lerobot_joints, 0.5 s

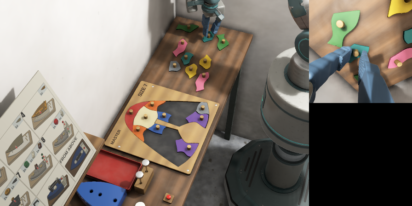R joints 24 37 116 6 26 22, 485 -186 37, 4 3 -100, 77 63 5, 22. Torso joints 173. Camera 76 1197 1336, 28 -56 -78, -92 -39 -5
{"j1.pos": 23.5, "j2.pos": 36.8, "j3.pos": 115.9, "j4.pos": 5.8, "j5.pos": 25.9, "j6.pos": 21.8, "grip.pos": 24, "t1.pos": 173.1}

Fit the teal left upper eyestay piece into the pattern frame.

{"j1.pos": 23.8, "j2.pos": 38.2, "j3.pos": 115.8, "j4.pos": 6.2, "j5.pos": 24.6, "j6.pos": 21.2, "grip.pos": 24, "t1.pos": 173.1}
